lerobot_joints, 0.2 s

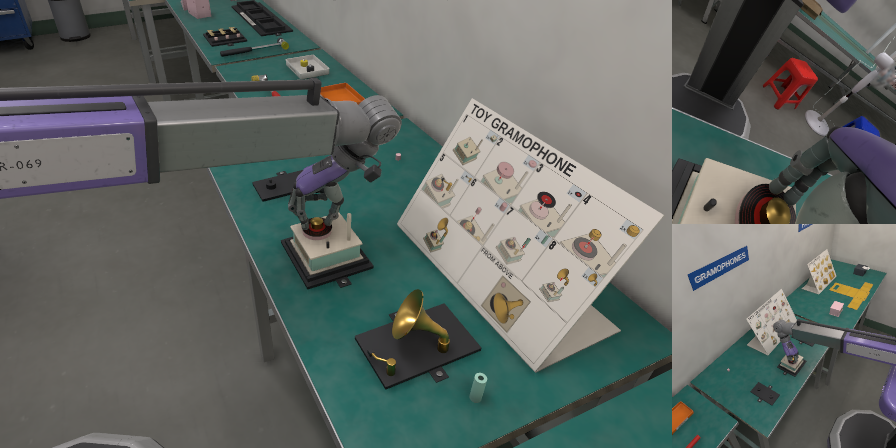R joints -3 80 255 16 -114 -153, 665 70 85, 0 0 -100, -93 37 0, 29, tips 15 26 121, 24 69 123, 6 69 122, -8 31 78, -18 32 70. Torso joints 712. Base. Camera 375 -658 692, 33 71 -62, 91 -42 -1
{"j1.pos": -3.3, "j2.pos": 80.1, "j3.pos": 254.8, "j4.pos": 16.1, "j5.pos": -113.6, "j6.pos": -153.2, "grip.pos": 31, "thumb_x.pos": 14.7, "thumb_y.pos": 25.6, "thumb_z.pos": 121.5, "index_x.pos": 24.2, "index_y.pos": 69.3, "index_z.pos": 123.3, "middle_x.pos": 6.4, "middle_y.pos": 69.1, "middle_z.pos": 122.5, "ring_x.pos": -8.3, "ring_y.pos": 31.2, "ring_z.pos": 78.3, "little_x.pos": -18.3, "little_y.pos": 32.0, "little_z.pos": 70.5, "t1.pos": 712.0, "forward.pos": 0.0, "left.pos": 0.0, "turn_left.pos": 0.0}

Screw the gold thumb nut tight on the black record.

{"j1.pos": -3.3, "j2.pos": 80.1, "j3.pos": 254.8, "j4.pos": 16.1, "j5.pos": -113.6, "j6.pos": -153.1, "grip.pos": 30, "thumb_x.pos": 15.4, "thumb_y.pos": 25.3, "thumb_z.pos": 121.5, "index_x.pos": 23.7, "index_y.pos": 67.3, "index_z.pos": 123.3, "middle_x.pos": 6.5, "middle_y.pos": 69.2, "middle_z.pos": 122.5, "ring_x.pos": -8.3, "ring_y.pos": 31.6, "ring_z.pos": 77.3, "little_x.pos": -18.1, "little_y.pos": 32.2, "little_z.pos": 71.0, "t1.pos": 712.0, "forward.pos": -0.2, "left.pos": 0.1, "turn_left.pos": 0.0}
